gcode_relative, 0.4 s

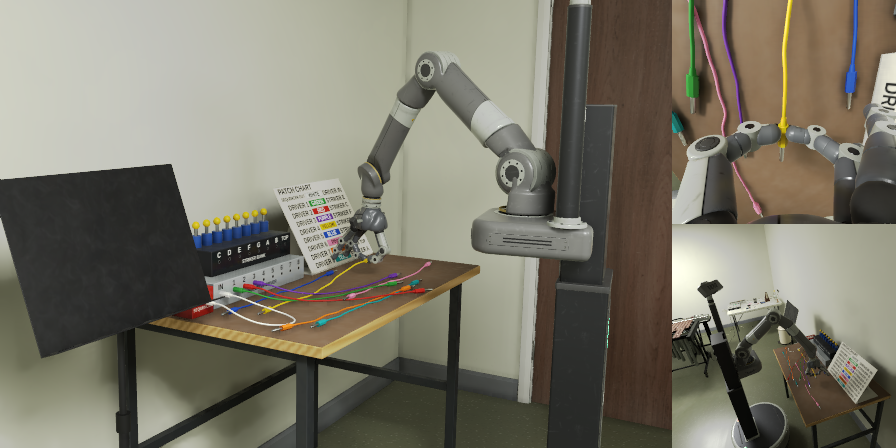R 564 -246 51, 7 -2 -100, 95 -31 7, 5, tips 0 -16 157, 30 108 169, 0 12 159, -30 108 169. Base. Camera -202 1986 545, 36 -92 -16, -93 -37 1

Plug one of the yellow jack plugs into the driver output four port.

G91 G1 X1.2 Y-2.7 Z32.6 A0.0 B0.0 C0.0 S0.0
M100 (index) 0.0 -7.5 4.8
M100 (ring) 0.0 -9.6 5.1
